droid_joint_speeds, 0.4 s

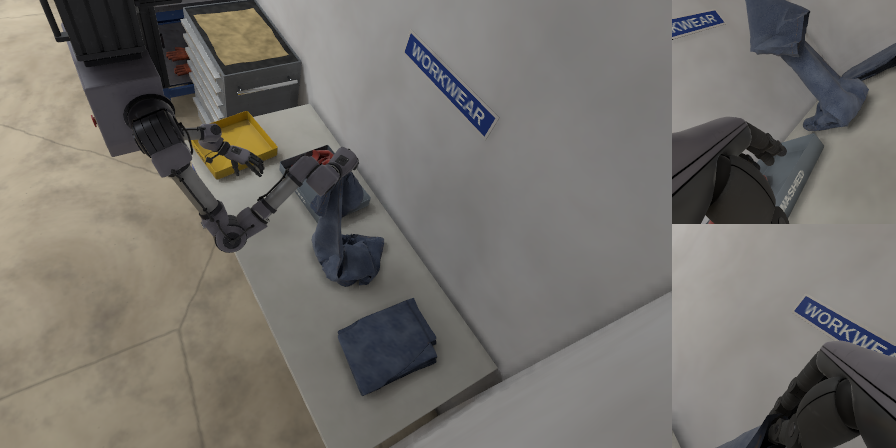R joints 14 30 112 56 -55 -19, 599 -292 1355, 48 28 -83, 71 43 56, 0, tips 13 38 125, 21 49 125, 5 51 126, -11 47 122, -28 48 109. L joints -11 -4 86 60 -41 -80, 401 92 973, 32 -28 -91, -68 60 -42, 96, tips 15 12 123, 26 -105 124, 5 -106 125, -16 -106 122, -40 -102 103. Torso joints 789. Base. Camera -58 -1071 2415, 39 43 -81, 86 -48 16

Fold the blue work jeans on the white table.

[-0.14, -0.30, 0.01, -0.28, -0.17, -0.11, 1.00, 0.000, 0.000, 0.000, 0.000, 0.000, 0.000, 0.000, 0.000, 0.000, 0.000, 0.000, 0.000, 0.000, 0.000, 0.000, 0.00, 0.00, 0.00, 0.00, 0.00, 0.00, 0.00, 0.000, 0.000, 0.000, 0.000, 0.000, 0.000, 0.000, 0.000, 0.000, 0.000, 0.000, 0.000, 0.000, 0.000, 0.000, 0.000, 0.000, 0.000, 0.000]
